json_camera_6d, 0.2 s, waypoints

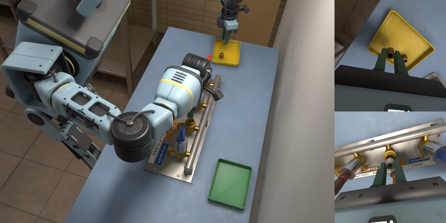R 84 1 1157, 0 63 77, -32 73 -60, 19. L 262 -326 1525, 0 64 77, 22 75 -62, 19. Base. Camera 1033, 0 -63 -77
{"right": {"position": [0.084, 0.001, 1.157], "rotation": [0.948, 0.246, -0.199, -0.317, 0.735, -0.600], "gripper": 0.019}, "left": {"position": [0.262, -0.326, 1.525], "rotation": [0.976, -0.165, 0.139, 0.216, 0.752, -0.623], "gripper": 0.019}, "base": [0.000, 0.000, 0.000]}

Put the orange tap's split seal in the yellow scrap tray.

{"right": {"position": [0.083, 0.004, 1.161], "rotation": [0.948, 0.246, -0.199, -0.317, 0.735, -0.600], "gripper": 0.009}, "left": {"position": [0.262, -0.323, 1.528], "rotation": [0.976, -0.166, 0.139, 0.216, 0.752, -0.623], "gripper": 0.010}, "base": [0.000, 0.000, 0.000]}
